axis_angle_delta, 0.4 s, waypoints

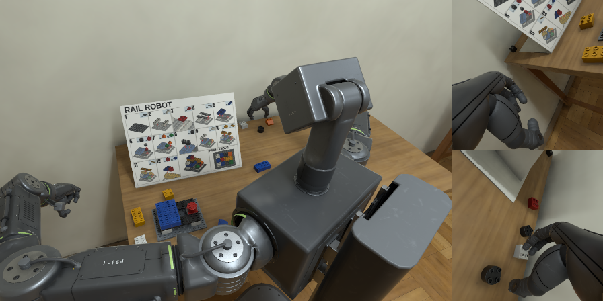R 574 -455 94, 13 -33 -94, 66 73 -16, 47, tips 12 9 105, 20 69 106, 5 69 106, -8 34 56, -18 33 50. L 573 363 100, 0 0 -100, -64 77 0, 16, tips 14 -20 91, 14 -59 92, 5 -37 63, -8 -34 55, -18 -33 50. Base. Camera -109 395 789, 55 -53 -64, -67 -75 4

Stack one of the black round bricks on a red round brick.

right position: 9.3 7.5 -3.6; rotation: 0.37 -0.62 0.69 14.0; gripper: 4.7; thumb: 0.0 0.0 0.0; index: 0.0 0.0 0.0; middle: 0.0 0.0 0.0; ring: -0.1 0.0 -0.1; little: 0.0 0.1 -0.1
left position: 0.0 0.0 0.0; rotation: -0.90 0.42 -0.08 0.1; thumb: 0.0 0.0 0.1; index: 0.0 0.1 0.0; middle: 0.0 0.0 0.0; ring: 0.0 0.0 0.0; little: 0.0 0.0 0.0
base: 0.0 0.0 0.0
